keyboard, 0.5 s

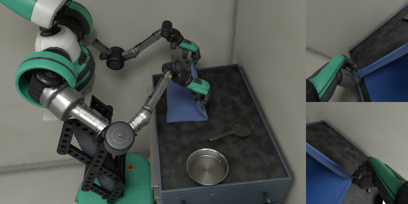R 98 790 812, 0 100 -1, 100 0 4, 1, tips 15 35 126, 21 51 126, 3 51 126, -12 47 122, -28 49 109. L 88 791 1079, -1 100 1, -100 -1 -5, 3, tips 16 -40 122, 21 -58 125, 4 -58 124, -12 -54 122, -28 -56 109. Camera 889, -9 69 72, 99 13 0

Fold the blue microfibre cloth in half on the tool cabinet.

R> a59 f24 w3 x1 L> a53 f24 w2 x3
